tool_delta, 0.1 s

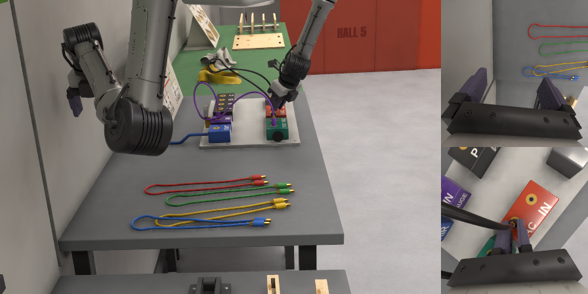R 152 581 1924, -37 83 42, 75 0 66, 13. L -313 390 1343, 2 97 24, 99 1 -14, 94. Base. Camera 665, -2 35 94, 100 6 0

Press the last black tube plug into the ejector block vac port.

R497499502500499500487 L500500500 B500500500
